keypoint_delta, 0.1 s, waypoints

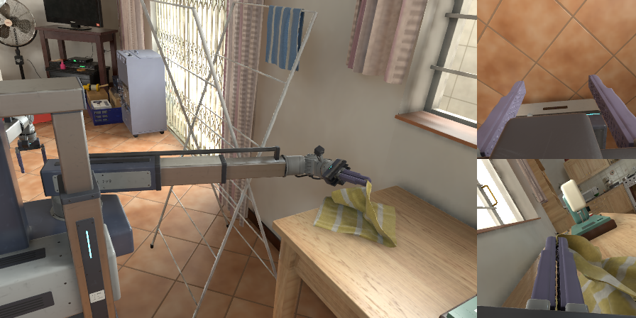R 388 475 881, 45 -23 -86, -66 56 -50, 2. L -871 766 1398, 0 100 0, 88 0 47, 80. Camera 1343, 2 43 90, 100 -5 0

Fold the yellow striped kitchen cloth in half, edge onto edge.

R500501500497501498503496502 L500501500500500500500500500
